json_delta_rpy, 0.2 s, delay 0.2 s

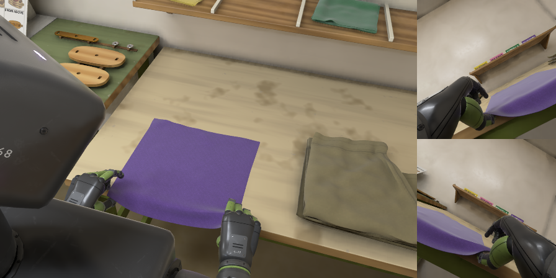R 402 -141 24, 79 21 -57, 59 0 81, 23, tips 15 20 125, 15 73 125, 6 43 74, -10 40 66, -21 39 60. L 402 124 24, 79 -21 -57, -58 0 -81, 23, tips 15 -21 124, 15 -73 125, 6 -44 74, -10 -40 66, -21 -39 60. Base. Camera -74 -209 696, 71 18 -68, 28 -96 3

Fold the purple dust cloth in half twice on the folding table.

{"right": {"position": {"x": -1.0, "y": -0.5, "z": -1.6}, "grip": 0.17, "thumb": {"thumb_x": 0.0, "thumb_y": 5.8, "thumb_z": 0.0}, "index": {"index_x": 0.2, "index_y": -4.3, "index_z": 0.0}}, "left": {"position": {"x": -1.0, "y": -0.4, "z": -0.6}, "grip": 0.17, "thumb": {"thumb_x": -0.1, "thumb_y": -5.3, "thumb_z": -0.1}, "index": {"index_x": 0.1, "index_y": 4.3, "index_z": 0.0}}}
